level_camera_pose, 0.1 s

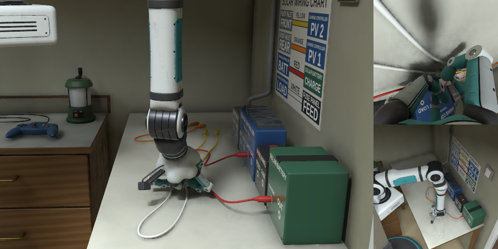R -5 447 998, 14 82 56, 20 -58 79, 40, tips 0 28 100, 26 -8 108, 17 23 147, -17 23 147, -25 -8 109. Base. Camera 456, 0 28 96, 100 0 0
R499612499514582556520442579040t500500500i500500500m500500500r500500500l500500500 B500500500

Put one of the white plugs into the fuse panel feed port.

R499613499514582556520443579041l501500500
